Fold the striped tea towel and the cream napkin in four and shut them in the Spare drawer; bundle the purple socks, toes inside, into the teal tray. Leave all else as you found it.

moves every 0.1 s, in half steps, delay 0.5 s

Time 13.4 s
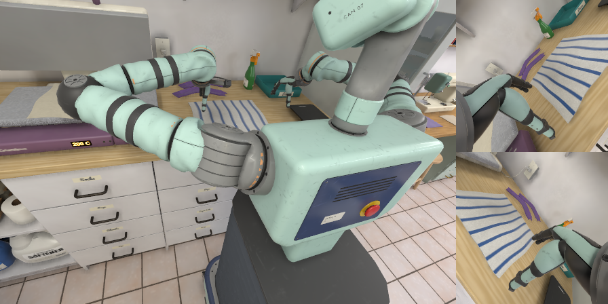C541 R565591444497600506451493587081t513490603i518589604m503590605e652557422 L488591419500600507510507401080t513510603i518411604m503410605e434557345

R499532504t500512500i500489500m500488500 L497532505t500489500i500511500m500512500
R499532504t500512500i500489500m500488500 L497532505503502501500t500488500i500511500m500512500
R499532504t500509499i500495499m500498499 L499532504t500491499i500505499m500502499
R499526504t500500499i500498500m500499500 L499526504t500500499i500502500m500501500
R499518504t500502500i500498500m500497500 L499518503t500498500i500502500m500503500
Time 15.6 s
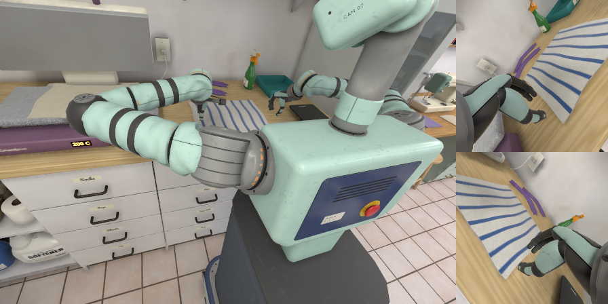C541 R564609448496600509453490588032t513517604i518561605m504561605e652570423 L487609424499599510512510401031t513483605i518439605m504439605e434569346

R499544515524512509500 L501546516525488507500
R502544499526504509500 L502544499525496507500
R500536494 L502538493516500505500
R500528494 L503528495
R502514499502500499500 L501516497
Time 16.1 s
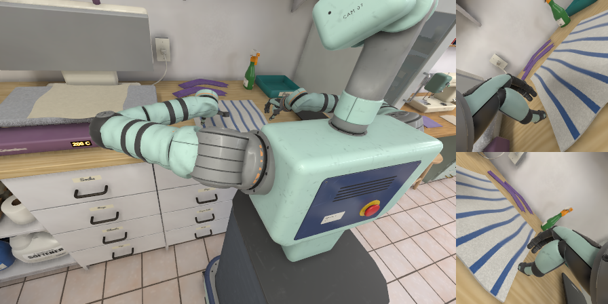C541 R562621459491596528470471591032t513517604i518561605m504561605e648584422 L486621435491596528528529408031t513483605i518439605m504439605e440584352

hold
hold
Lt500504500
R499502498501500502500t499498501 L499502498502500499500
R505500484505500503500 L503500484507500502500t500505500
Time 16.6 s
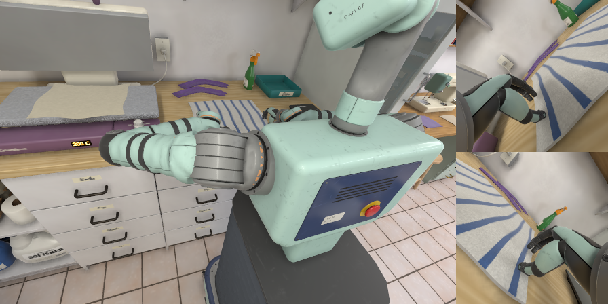C541 R562629459488591539472459587031t513518604i518561605m504561605e648592419 L486629435487591539528541413029t513481604i518439605m504439605e441593349

R510498465511500503500t499497501e515512487 L510498465511500503500e496512480
R516496446516500505500t499494501e519520479 L516496446516500505500t500507501e495520470
R521496434521500506500t499493501e522530472 L520496433521500506500e498530461
R524496429523500507500t499493501e523536465 L523498428521500508500t500507501e500534456
R522496432521500508500t499493500e520536464 L520498433521500508500t500507501e503534457
R518498444518500505500t499493500e514532470 L518498444518500505500e505528463
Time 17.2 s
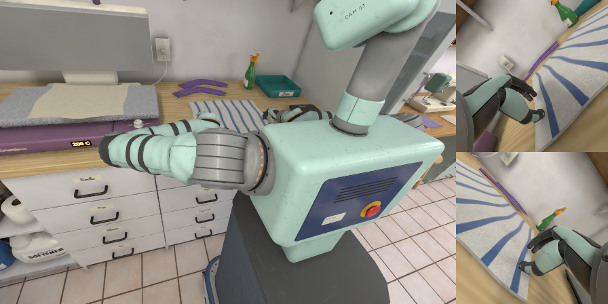C541 R562629457487590541473457586028t513521604i518561605m504561605e650594417 L487629433487590541527544414028t513479604i518439605m504439605e441594346

R513498456516500503500t499494500e509526476 L513498456516498505500t499507501e503522472
R507488475521500506500e505516484 L506488473521498508500
R503478484530500509500e503512489 L505478484530500509500
R510478467535500510500t500497500e505518482 L510478467533500510500
R518486444535500510500t501503500e510528472 L518486444533500510500t500498499
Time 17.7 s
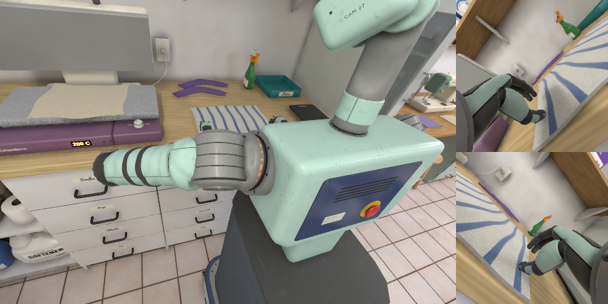C541 R568628440481580557476440576031t512518605i518561605m504561605e656602409 L492628416482580558524560424030t513482604i518439605m504439605e441602335

R522500430535500510500t501504500e507536464 L522500430535500512500t500495499
R522518432535502512500e504538459 L520518433535500512500
R515540455533500510500e495536464 L513540456535500510500t500497500
R505554482530500509500e487534473 L507556481532500509500
R499546503526500509500e483526487 L501546502523500507500
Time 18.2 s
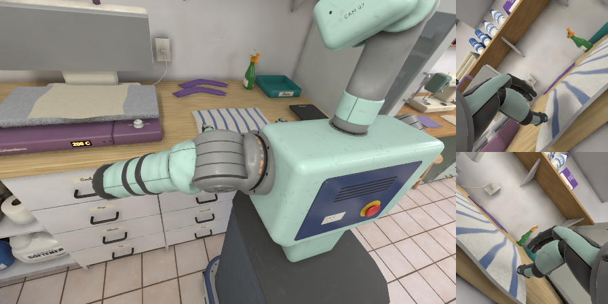C541 R570624433476562575481421559036t512512605i518561605m504561605e658608403 L495624408476562575519578441037t513488605i518439605m504439605e443607329

R495524516519500507500 L495524516517500507500
R493506523511500503500 L491504524512500505500
R493496525504500501500 L493494523507500502500
R497494516 L496494514
L499496504
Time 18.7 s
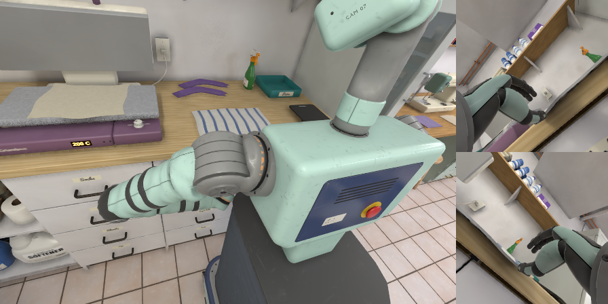C541 R574632421472534590490406532033t512516605i518561605m504561605e656617395 L498632397471534590511594468032t513483604i518439605m504439605e449616323

R499496498
hold
Rt500503500i500498500m500497500 Lt500497500i500502500m500502500
R501494497t500506500i500496500m500495500 L501494497t500495500i500504500m500504500
R503490495i500496500 L501490496m500504500
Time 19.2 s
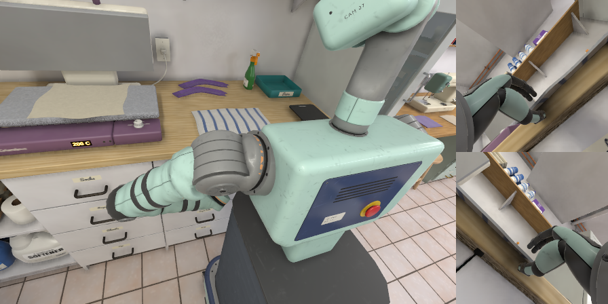C541 R572634427471526592492403525033t512516605i518561605m504561605e654617396 L497634403470526592508597476032t513483604i518439605m504439605e450617325

R501490496t500506500i500496500m500495500 L501490496t500496500i500504500m500504500
R501490497t500505500i500496500m500495500 L501490497t500496500i500504500m500504500
R501490497t500505500i500496500m500495500 L501488497t500496500m500504500
R499490498t500505500i500496500m500495500 L499490498t500496500i500504500m500504500
R500492500t500505500i500496500m500495500 L500492500t500496500i500504500m500504500
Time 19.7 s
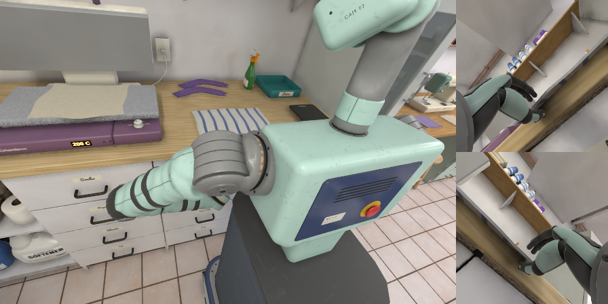C541 R572633427471526592492404525025t513521605i518558605m504557605e654617397 L497633403471526592508597475025t513479604i518442605m504442605e449617325

R501494502t500505500i500496500m500495500 L501496502t500496500i500504500m500504500
Rt500505500i500495500m500495500 L499496503t499496500i500504500m500505500
R498498501t500506500i500495500m500495500 Lt499496500i500504500m500505500
R498498501t500506500i500495500m500495500 L500496500t500495500i500504500m500505500
R499496503t500506500i500495500m500494500 L499496503t500495500i500504500m500505500
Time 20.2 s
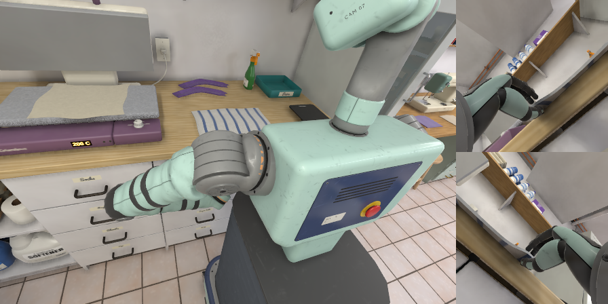C541 R572631427471526592492404525011t513528605i518553605m504550605e655616397 L497631402470526592508597475014t513474605i518447605m504447605e449616325

R499486504493500498500t500508499i500494500m500493499 L497488505491500497500t500495500i500504500m500505500
R499476509482500495500t500504499i500493499m500492499 L497478509481500493500t500494500i500505500m500505500
R497466516472500492500i500492498m500496498e510470524 L497466516474500491500t500493500i500506500m500506500e478470516
R493458523467500490500t501516496i499491497m501492497e508462531 L493458523468500491500t500495499i500507499m500507499e474462523
R490454535467498490500t503531489i498484493m501489494e507458534 L490454535465502490500t500496498i500508497e474458525
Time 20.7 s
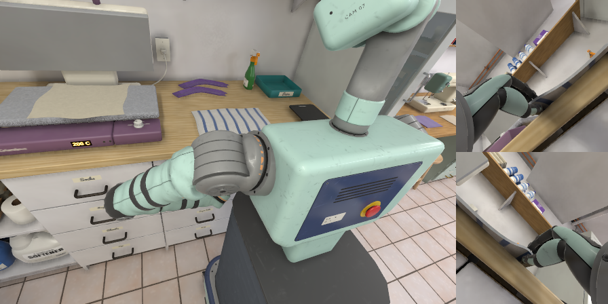C541 R571631427471526592492404525002t512532606i518547606m503545607e654616397 L496631403470526592508597475002t513469605i518453605m504454605e449616326

R488456542465498490500t505543479i497477488m502484491e503456535 L488454542465502488500t501477493i498513495m501509496e478458530
R485456551465498488500t506546475i497474485m501481489e498452539 L485454551465502488500t504462484i497520490m501513492e481454538
R483456558465498488500e493446542 L483456558465502490500t506452475i496526485m502516490e482448543
R484464560465498488500t507545475e490442541 L482466561463502491500t506454474m501517489e486446547
R483472558465498488500e488442540 L483474558463502491500e489446545
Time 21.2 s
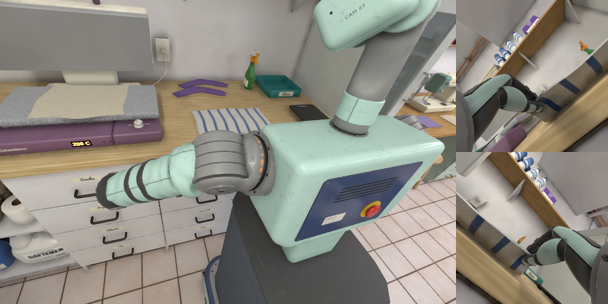C541 R570623433473551582485414548000t512531607i518542606m504544608e657608404 L494623409474551582515586451001t513471607i518457606m503458607e443607330

R484480554465498488500e484444537 L484480554463502491500t506456475e493448544
R486484549465498488500 L486484549463502489500e496450541
R486488549465498488500 L486488549463502489500e501452542
R485492551465498488500 L484492549463502491500e505454542
R485494551465498488500 L485494551465502490500e510460543
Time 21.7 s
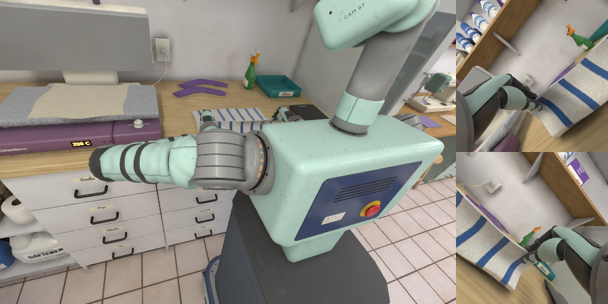C541 R565614449480577560475437573000t512533606i518541605m503544608e654593415 L490614425482578560522563426000t513467606i518457606m503457608e439594341

R487496550464498486500 L485496551465502490500
R486500549465498488500 L486500549463502491500
R484504549465498490500 L486504549465502490500
R482512556470498491500 L484512555470502491500
R480520563476498491500 L482522562475502493500
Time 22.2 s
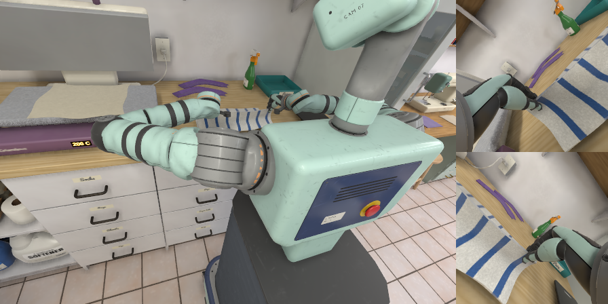C541 R560613462489595531467468589000t512533606i518541605m503544608e648580423 L485613438491595531525532409000t513466606i518457606m503457607e439581353

R482532567480498492500 L482532567479502494500
R483538564481498493500 L481538565482500495500
R484534554486500494500 L483534552484500497500
R489528537490500495500 L489526537487502500500
R495514518 L493514519
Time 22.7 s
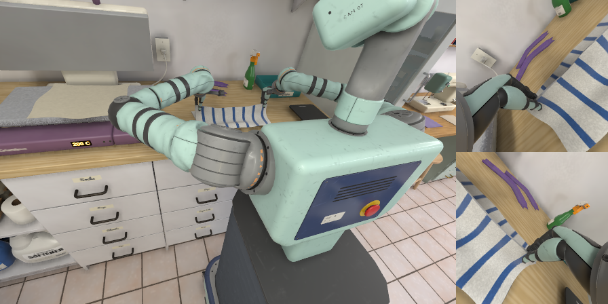C541 R556617477499600501464499593000t512533606i518542605m503544608e635575428 L481617453500600501524501403000t513466606i518457606m503457607e447576367

R501502502499500498500
hold
L501498496500498500500
hold
L501498497500500500500
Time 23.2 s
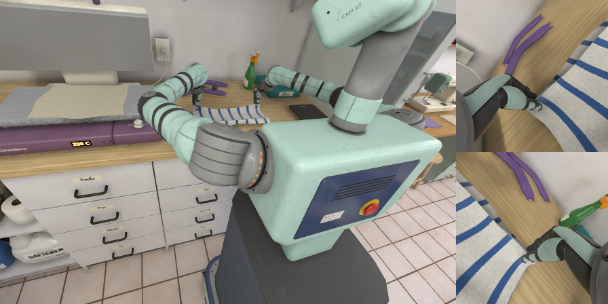C541 R552625490504599487463514592000t512533606i518542605m503544608e620577430 L477625466504599486523486404000t513466606i518457606m503457607e459578378

R502498499
hold
hold
hold
hold
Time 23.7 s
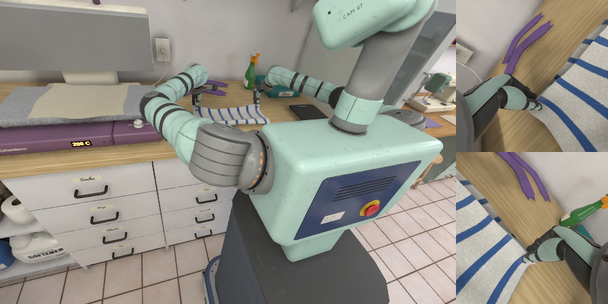C541 R552625490505599487463514592000t512533606i518542605m503544608e619577430 L477626466504599487524486404000t513466606i518457606m503457607e459578378

L501496496
hold
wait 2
R500496500t505539479i497478488m501485490 L500496500t505462479i497523487m502514491
R499496503t502518492i499494496m500500497 L499494503t502482492i499504498m501500496
R499494504t501492498i500514500m500513498 L499494504t500510499i500486501m501485498
